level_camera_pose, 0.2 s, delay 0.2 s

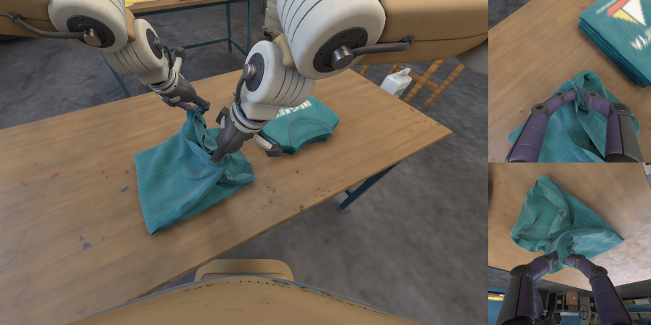R -59 327 258, -42 88 19, -43 -1 -90, 0, tips 0 -21 145, 0 -4 143. L -142 328 421, 11 86 49, 97 0 -23, 1, tips 0 22 144, 0 4 142. Base. Head 0 54. Camera 482, 0 81 59, 100 0 0
R485582314458588519457499410000t500500500i500500500 L465582355511586549597500477001t500500500i500500500 B500500500 E500500

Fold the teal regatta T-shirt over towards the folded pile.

R483582313457589516463499407000t500522490i500474481 L460582353508586550599501484000t500479492i500524482 B502513467
